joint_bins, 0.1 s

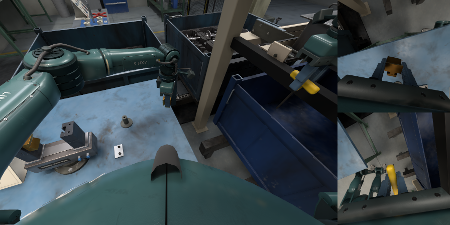R joints 101 73 -80 109 -80 108 -151, 393 -358 331, 0 0 -100, 17 -99 0, 16. L joints 86 5 -100 62 -89 79 137, 535 -5 130, 0 0 -100, -98 18 -1, 40. Torso joints 404. Base. Head -1 51. Camera 106 -1 567, 63 -1 -77, -1 -100 0

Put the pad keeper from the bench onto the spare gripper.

128 128 128 128 128 128 128 0 135 131 132 136 132 136 92 0 128 128 128 128 128 128
